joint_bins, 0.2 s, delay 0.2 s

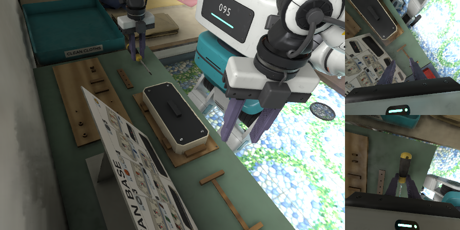R joints 91 71 -91 138 -89 90 -23, 306 -260 40, -1 1 -100, -100 2 1, 27. L joints 133 65 -106 108 115 -107 -80, 377 328 230, 0 0 -100, -83 56 0, 50. Torso joints 278. Base. Camera 672 467 583, -42 -52 -74, -83 55 9

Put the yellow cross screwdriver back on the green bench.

126 128 127 128 125 126 128 0 128 128 128 128 128 128 128 100 128 128 128 128
